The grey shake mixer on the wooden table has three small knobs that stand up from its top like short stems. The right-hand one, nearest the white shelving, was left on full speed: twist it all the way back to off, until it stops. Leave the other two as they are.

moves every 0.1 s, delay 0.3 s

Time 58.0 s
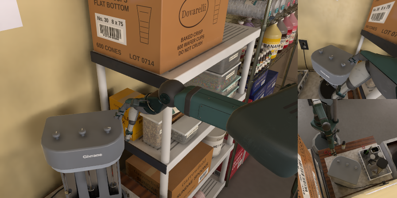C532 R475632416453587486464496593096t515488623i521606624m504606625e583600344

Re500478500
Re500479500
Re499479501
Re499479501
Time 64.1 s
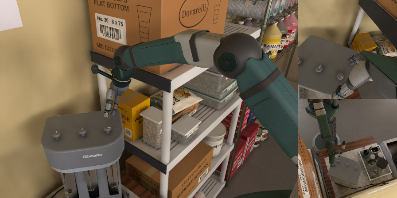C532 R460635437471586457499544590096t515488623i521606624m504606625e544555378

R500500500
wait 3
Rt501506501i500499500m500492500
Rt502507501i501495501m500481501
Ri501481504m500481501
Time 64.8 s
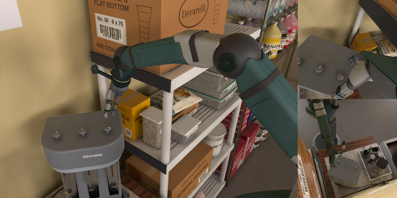C532 R460635438471586458499544590096t515488623i521606624m504606625e544555378

Ri503481504m499487502
Ri502481502m499487501
Ri500481500m499487500
Ri498481499m500486499
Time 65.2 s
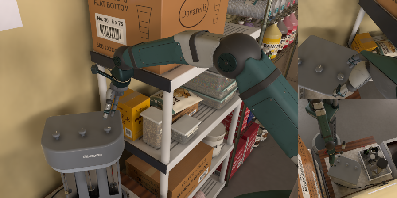C532 R460635438471586458499544590081t517495624i522593627m504588626e544555378

Ri498481497m501486498
Ri498482496m501487498
Ri499484495m501487497
Ri499490497m500487497
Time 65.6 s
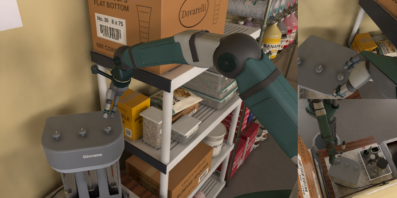C532 R460635438471586458499544590060t517495624i522568628m503572627e544555378

Rm500489497
hold
hold
hold
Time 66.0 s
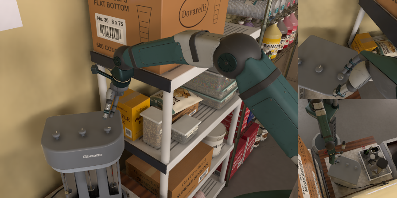C532 R460635438471586458499544590042t517495624i521550623m504555623e544555378

hold
hold
Rt500501500i500495496m501496496
hold
Ri500495496
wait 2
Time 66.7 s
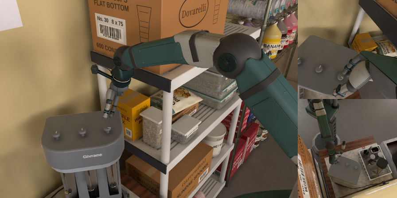C532 R460635438471586458499544590036t517496624i521546620m505548619e544555378

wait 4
R500503501t500501500
R500506502501501501500
R500509503501502502500
R499510503502502503500
R498513502502501503500
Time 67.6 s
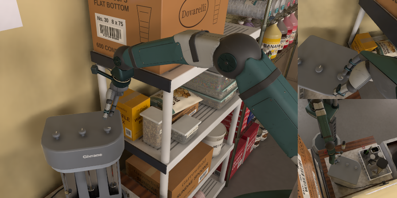C532 R460635438471586458499544590033t517496624i521543618m505546618e544556378

R498514503502501503500
R498515503502502503500
R499514504502502503500
R500513503
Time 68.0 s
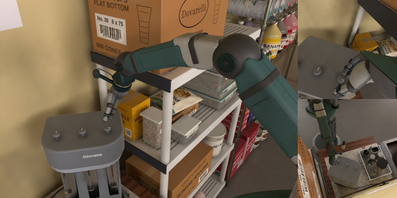C532 R459639439467586460499542591032t517497624i521543618m505546618e544556378

R500511502
R500509501
R500507500
hold
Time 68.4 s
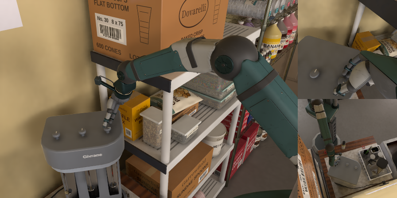C532 R458646440463585463500540592032t517497624i521543618m505546618e543557379

hold
hold
hold
R500502500
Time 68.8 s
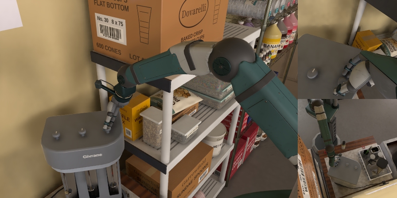C532 R458649441463585463500540592032t517497624i521543618m505546618e542558380

R501503499
R501503497
R501502497
hold
R500501499
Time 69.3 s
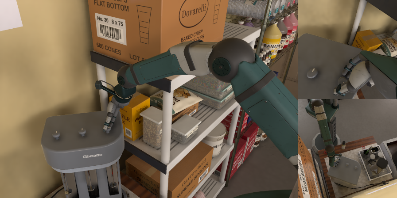C532 R458649440463585463500540592032t517497624i521543618m505546618e542558380

hold
R500500500
Rt501511501i500498498
Rt502517501m500497497
Rt502517501
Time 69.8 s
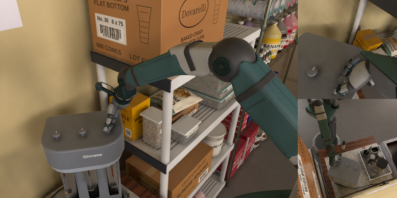C532 R458650439463585463500540592032t517497624i521543618m505546618e542558380

Rt502511500m500498497
Rt501515499
Rt500517498
Rt499516499i499498499
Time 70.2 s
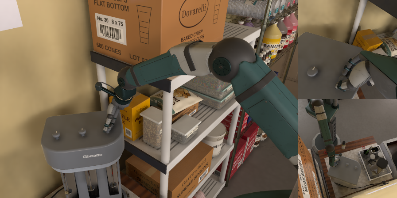C532 R458650439463585463500540592018t519509625i521542616m505543615e542558380

Ri499497498m500499499
Rt498514499i499495497m500498499
Rt498513499m500497498
hold
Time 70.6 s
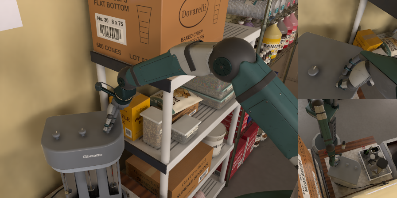C532 R458650439463585463499540592016t518512625i520543617m505544614e542558379

hold
R500501502501498500500
R499502502502495499500
R498502501503491498500
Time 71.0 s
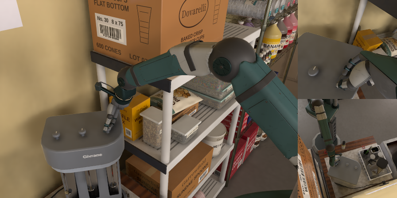C532 R458650439463585463499540592016t518511625i521541616m505543614e542558379

R497502500503489497500
R496502500504487496500
R496503500505485496500
R496503499505485496500
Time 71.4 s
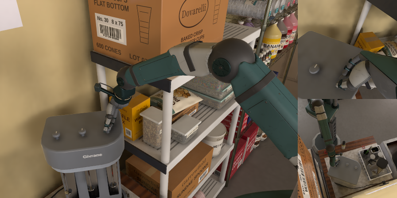C532 R458650439468587462492537593016t519511625i520541616m505543613e542559380

R496503499505485496500t495507500i500502501m500500501
R496503499505484496500t494509500i500503502
R496503498505484496500t493511500m500500502
R497503498505485496500i500502502
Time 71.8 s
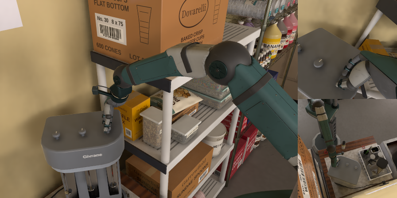C532 R456650439481591463475532591015t519512625i520540615m505543614e540560380

R497504499505485496500t495514499i500499500m500498501
R498505499504485496500t495515499m500497500
R498505499504487496500
R498505500503490497500
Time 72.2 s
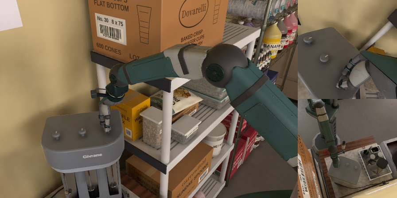C532 R455649438494594467457528586017t517512626i520543618m505544615e539562380

R499505500503493498500
R500505501502496499500
R501505501501498500500
hold
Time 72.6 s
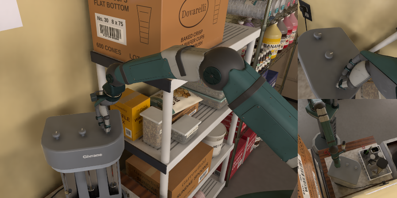C532 R455649438504596471444526579016t517512626i520542617m504543616e537564380

hold
hold
hold
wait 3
R500505501501497499500
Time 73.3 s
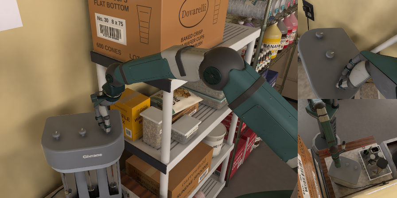C532 R455649438505596472442526578016t517512626i520542617m504543616e537564380

R500504500502494499500
R499504500503490498500
R499503499504487497500
R498502499505484496500
R498502498506483496500
R498502498506482496500
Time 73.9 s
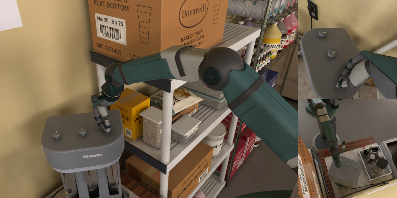C532 R454649437509596475437525574016t517512626i520542617m504543616e537564380

R497502497506482496500t495505498i500498498
R497502497506482496500t494505498m501498498
R498502497506482496500
R498501496506482496500t495511498i500499498m500499499
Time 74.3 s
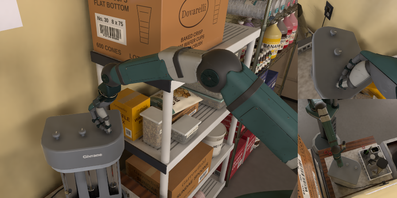C532 R454649436519597485423524559016t517512626i520543617m504544617e536565379

R499501496506482496500t495515499
R499501496506482496500t495514499m500499499
R498501496506482496500
R498502496506482496500
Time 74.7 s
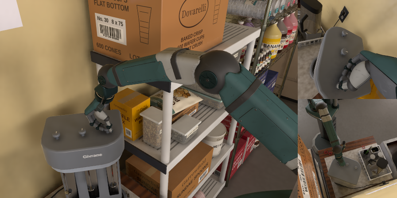C532 R453649435527596499412525539017t515511625i521541615m505544616e535565378

R498502497506482496500
R498502497506482496500
R498502497506482496500
R498501497506482496500
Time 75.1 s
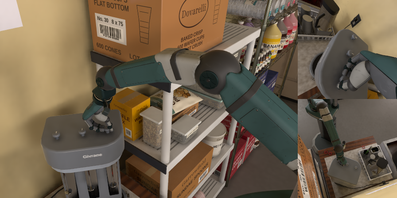C532 R454650433531594514406528518016t514512625i521541614m505545616e534564377

R498501497506482496500
R499501497506482496500
R499501496506482496500
R499501497505484497500t498509500i500499501
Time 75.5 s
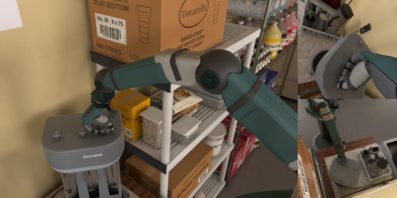C532 R454650432530590530406533496016t514511625i521540614m505544616e534563375

R499501497505486497500t498510500i499498500
R499501498504488497500i499498500m500499499
R499501499503491498500t497512500i500500501
Rt497513500i501501502
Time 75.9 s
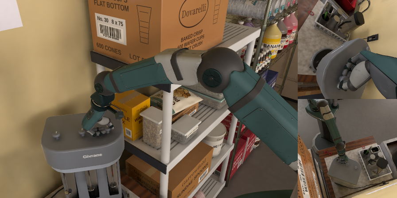C532 R454650431526586544411539477016t514511625i521540614m505544616e535562374

Rt497515499i502503503
R498501501500499500500
Rt497506499i500501499
R497501500500499500500t496507498i499500499
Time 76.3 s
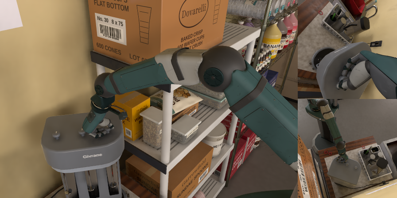C532 R455650431522583551415542468016t515511626i521540616m505544615e535561373

R498501500501496499500i499499499
R500501499503492498500t496511498
R500500499503490498500t497515499m500500499
R500501499503491498500t496514499
R499501500502494499500
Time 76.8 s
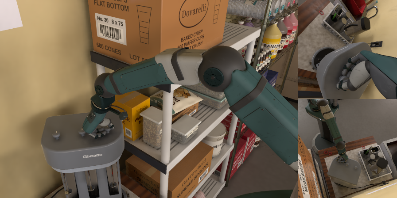C532 R455651431522583552416543466017t516511625i521542616m505544615e535561373

hold
hold
Rt499492500i501502502m500499500
Rt498486499m500499500
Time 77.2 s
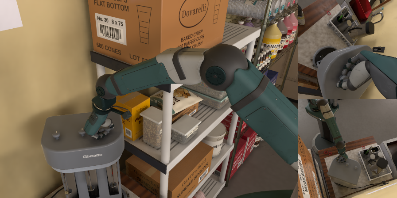C532 R455651431517580557421546459015t517513625i521542616m504545615e536560372

Rt497490500i500502502
Rt498493500m500501500
R501499499i500501501
Rt499496500i500501500
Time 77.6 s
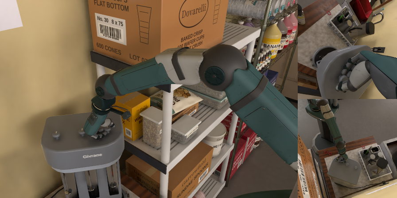C532 R455651431517580557422546459025t515504625i522543618m504545615e535560372

hold
Rt499496500
Rt499495499
Rt499493499i499500501
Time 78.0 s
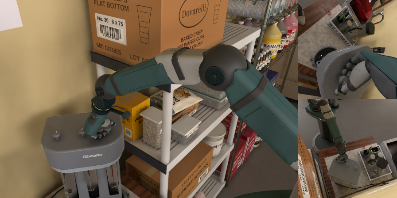C532 R455651431517580558422547458032t513498625i522545619m504545615e535560372

Rt499493498
hold
hold
R499499498
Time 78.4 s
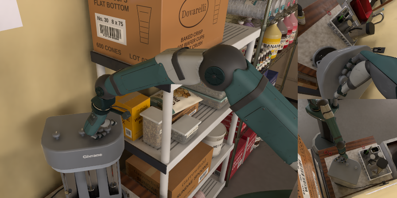C532 R455651431517580558422547458039t512491624i521545620m504546615e535560372

R499498496500499500500
R498495495
R498492496
R499486497
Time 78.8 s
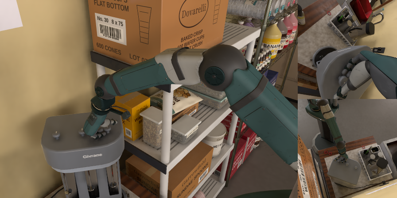C532 R454651430517580557422546458042t512488623i521545620m504546615e535560372

R499480498
R501476498
R503474497
R507472494500499500500
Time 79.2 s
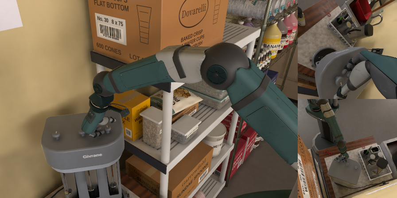C532 R454646429516580558422546458042t512488623i521545620m504546615e536558371

R509474492
R507484494
hold
R500500500
